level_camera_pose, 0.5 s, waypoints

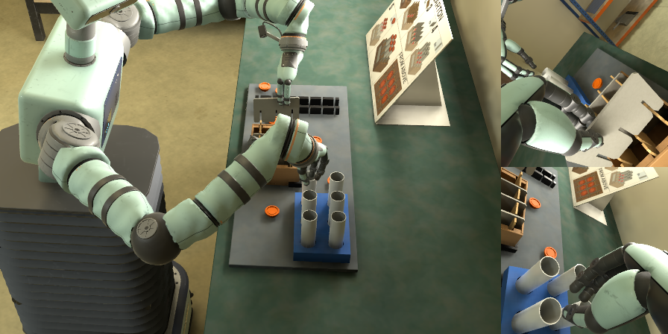R 107 972 1007, 0 100 0, 66 0 75, 13, tips 13 27 104, 20 52 106, 5 52 105. L 64 985 1284, -1 100 -7, 12 7 99, 0, tips 13 -34 105, 20 -46 105, 5 -44 106. Base. Camera 1146, -1 68 73, 100 2 0
R527743502500600500566500575013t500500500i500500500m500500500 L516746571499600493512507599000t500500500i500500500m500500500 B500500500

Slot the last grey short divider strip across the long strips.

L515749571505600493521505598001t501492496i499504499m500505498
